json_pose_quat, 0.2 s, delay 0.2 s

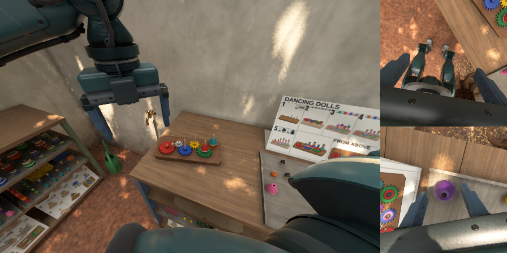R 70 -844 52, -9 -24 -97, -95 32 0, 58. L 352 -14 377, 0 0 -100, 0 -100 0, 110. Base. Camera 109 -33 549, 72 -30 -62, -39 -92 0
{"right": {"position": [0.070, -0.844, 0.052], "rotation": [0.106, 0.577, -0.806, 0.074], "gripper": 0.058}, "left": {"position": [0.352, -0.014, 0.377], "rotation": [0.000, 1.000, 0.000, 0.000], "gripper": 0.110}, "base": [0.000, 0.000, 0.000]}

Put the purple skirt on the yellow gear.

{"right": {"position": [0.070, -0.844, 0.045]}}
